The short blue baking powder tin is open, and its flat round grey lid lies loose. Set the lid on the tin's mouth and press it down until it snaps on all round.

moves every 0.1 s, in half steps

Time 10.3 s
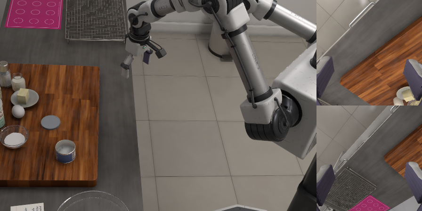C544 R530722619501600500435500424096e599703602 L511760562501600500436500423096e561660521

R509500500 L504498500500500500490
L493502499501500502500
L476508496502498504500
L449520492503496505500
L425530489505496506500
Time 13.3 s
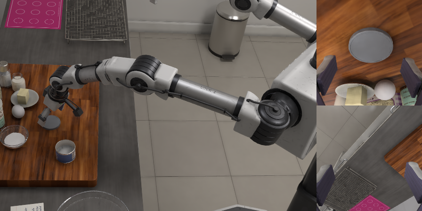C544 R530722619501600500435500424096e599702602 L437815553475596514449500414089e517727518

L495532498500500500491
L500526500
L503516501
hold
L506500499
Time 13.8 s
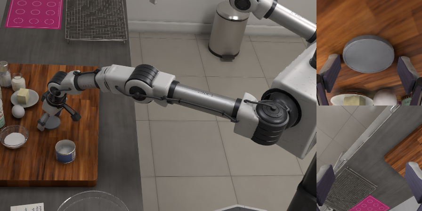C544 R530722619501600500435500424096e599702602 L436820553476596514449500414080e517736518

hold
L506496499501500502460
L506496499501500502460
L508496498500500500460
L507498496500500500460
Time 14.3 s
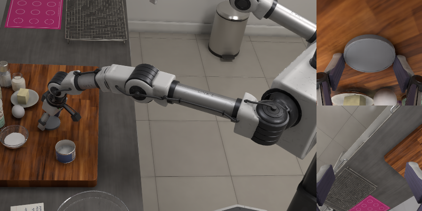C544 R530722619501600500435500424096e599702602 L436820553476596515449500414070e517736518

L507498496500500500490
L505498497500500500490
L506498499500500500490
hold
hold
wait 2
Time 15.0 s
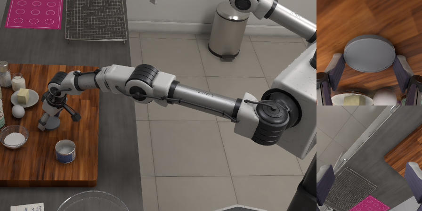C544 R530722619501600500435500424096e599702602 L436820553475596515449500414070e517736518

L508480498
L509462496
L513434487
L519418475
L531412455
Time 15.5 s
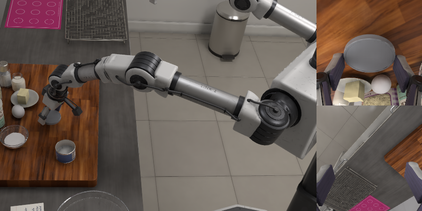C544 R530722620501600500435500424096e599702602 L438808550475596515449500414070e517722516

L543424438
L552446420
L555468414
L557488409
L558500410
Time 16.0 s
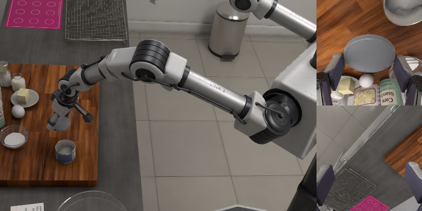C544 R530722619501600500435500424096e599702602 L449799532475596516449501414070e519699498

L553510419
L544512435
L530512453
L520510470
L514506484
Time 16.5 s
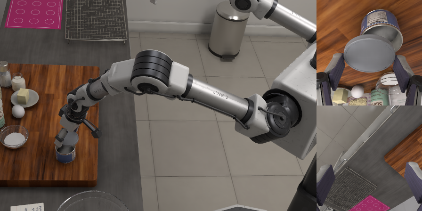C544 R530722619501600500435500424096e599702602 L457803520475596515449501414070e519695482

hold
hold
hold
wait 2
L507496496
L507494496
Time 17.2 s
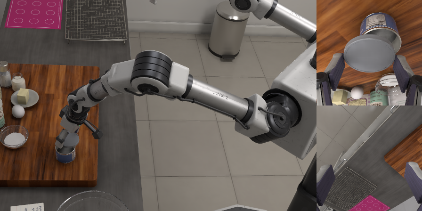C544 R530722619501600500435500424096e599702602 L458803519476596515449500414070e519695482

hold
hold
hold
L498502492
L490508485
L489516483
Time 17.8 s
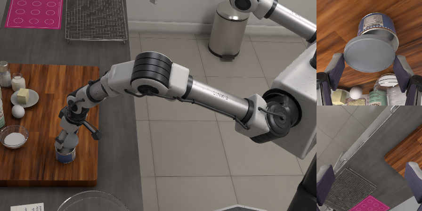C544 R530722620501600500435500424096e599702602 L456803518476596515449500414070e519696481

L491520487
L496518493
L501512497
L504508500
L504508500
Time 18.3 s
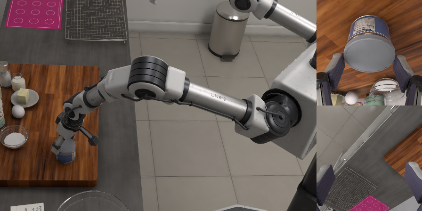C544 R530722619501600500435500424096e599702602 L455807516476596515449500414070e518699481

L504510500
L504510500
L504508498
L505510497
L505514497
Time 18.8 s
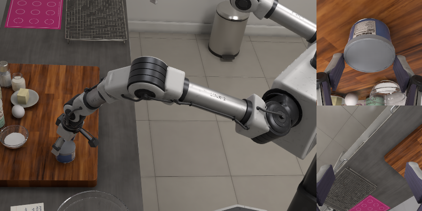C544 R530722619501600500435500424096e599702602 L455809516475596515449500414070e517700482

L505518497
hold
hold
hold
hold
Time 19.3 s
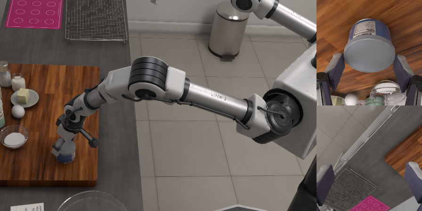C544 R531722619500600500435500424096e599702602 L455809516475596515449500414070e517701482

L505514497499500498521
L504512498
L504508500
L505488502
L509470500
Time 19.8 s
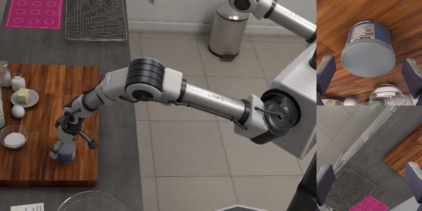C544 R529722619501600500436501424096e599702602 L454811516476596515449500414091e517701483

L510452497
L513428494
L520410490
L529400486
L538404481
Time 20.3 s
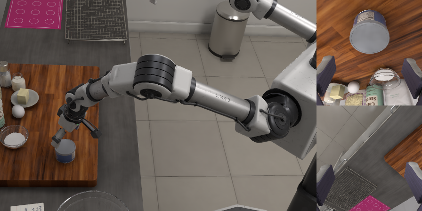C544 R530722619501600500435500424096e599702602 L457795515475596515449500414091e522691474

L535422480
L529442483
L518470491
L510488497
hold
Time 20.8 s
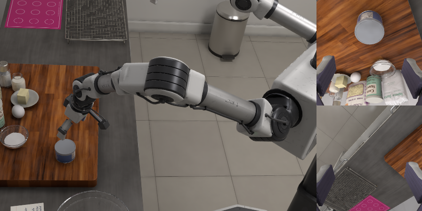C544 R530722619501600500435500424096e599702602 L462783512475596515449500414091e527685465

hold
hold
hold
hold
hold
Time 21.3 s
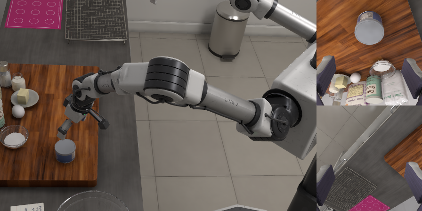C544 R530722619501600500435500424096e599702602 L462783512476596515449500414091e527685465

hold
hold
hold
hold
hold
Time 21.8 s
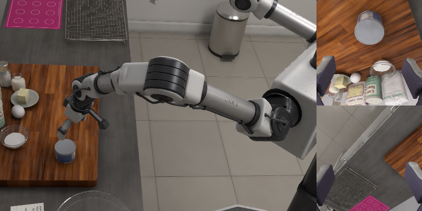C544 R530722619501600500435500424096e599702602 L462783512476596515449500414091e527685465

done
